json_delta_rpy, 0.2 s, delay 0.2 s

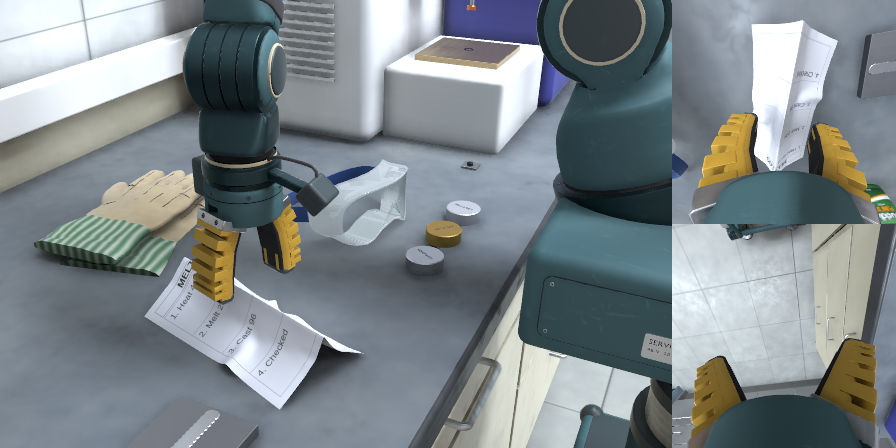R 537 39 933, 0 0 -100, 0 100 0, 87. L -186 430 874, 0 0 -100, -95 30 0, 53. Camera -680 81 1229, 79 41 -45, 46 -89 -1

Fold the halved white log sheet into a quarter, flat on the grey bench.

{"left": {"position": {"x": -0.2, "y": -0.1, "z": -16.3}, "rotation": {"roll": -0.2, "pitch": -0.1, "yaw": -0.4}, "grip": 0.38}}
